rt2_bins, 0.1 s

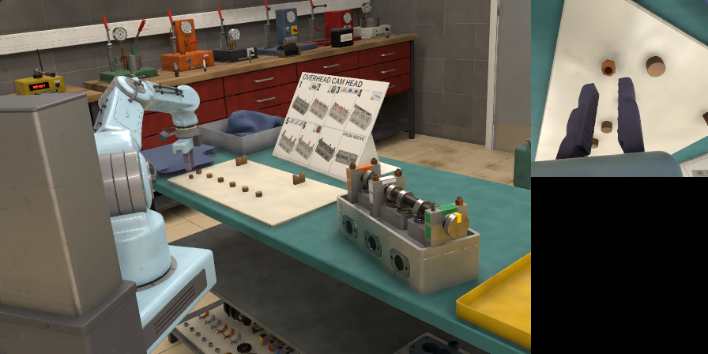R 716 249 54, 1 0 -100, 99 15 1, 20. Base. Camera -688 -627 535, 87 39 -32, 38 -92 -9

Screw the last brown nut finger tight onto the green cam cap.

0 127 128 126 129 130 127 183 128 128 128
